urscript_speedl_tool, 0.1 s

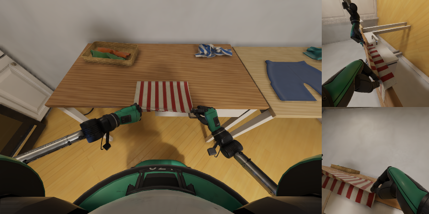R 159 463 272, -57 49 66, 0 -80 60, 0, tips 7 47 122, 19 40 121, 6 45 63, -10 43 56, -22 42 51. L -125 462 280, 0 53 85, -100 -3 2, 0, tips 12 -39 125, 17 -51 126, 7 -45 63, -10 -43 56, -22 -41 51. Base. Head 0 52. Camera 1306, 0 85 53, 100 0 0

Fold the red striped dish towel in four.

speedl(in_tool([-0.014, -0.047, 0.016, -0.17, 0.00, -0.12]), a=5) # right
rq_move(255) # right
set_thumb([0.002, 0.016, -0.009]) # right
set_index([0.003, -0.013, -0.010]) # right
set_middle([0.000, 0.000, 0.000]) # right
set_ring([0.000, 0.000, 0.000]) # right
set_little([0.000, 0.000, 0.000]) # right
speedl(in_tool([0.047, -0.001, 0.023, 0.00, -0.16, 0.00]), a=5) # left
rq_move(254) # left
set_thumb([0.000, 0.000, 0.000]) # left
set_index([0.000, 0.000, 0.000]) # left
set_middle([0.000, 0.000, 0.000]) # left
set_ring([0.000, 0.000, 0.000]) # left
set_little([0.000, 0.000, 0.000]) # left
set_base([0.000, 0.000, 0.00])
set_head([0.00, 0.00])
